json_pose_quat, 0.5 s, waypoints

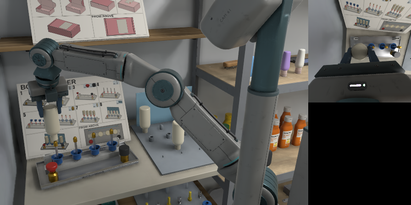R 491 510 241, 34 6 -94, 18 -98 0, 47. Base. Camera -456 497 633, 87 -33 -38, -35 -94 0
{"arm": {"position": [0.491, 0.510, 0.241], "rotation": [0.015, -0.981, -0.087, -0.175], "gripper": 0.047}, "base": [0.000, 0.000, 0.000]}

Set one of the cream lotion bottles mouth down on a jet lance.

{"arm": {"position": [0.491, 0.510, 0.228], "gripper": 0.037}}
